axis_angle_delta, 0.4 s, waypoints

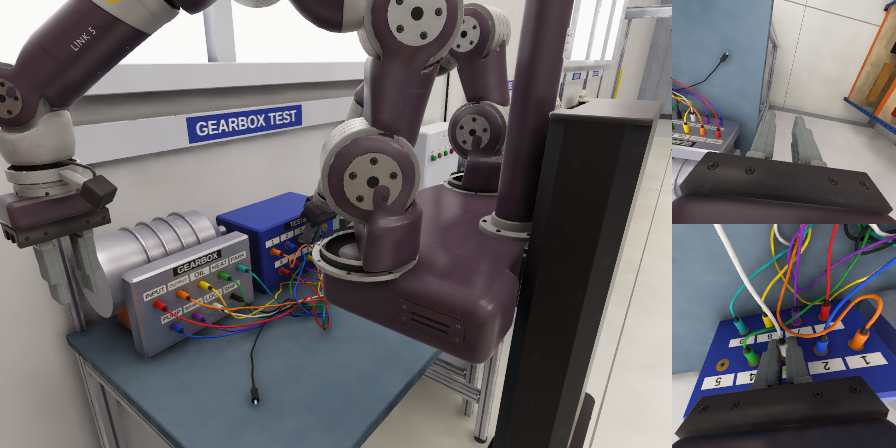R 501 -196 986, 45 0 -89, 0 100 0, 12. L 328 422 1177, 0 0 -100, -1 100 0, 25. Base. Camera -201 578 1431, 58 -73 -36, -79 -62 0

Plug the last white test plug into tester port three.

right position: 0.7 0.0 0.2; rotation: -0.03 1.00 -0.01 0.8; gripper: 0.0
left position: 0.0 0.0 0.0; rotation: -0.15 0.99 0.06 0.1
base: 0.0 0.0 0.0
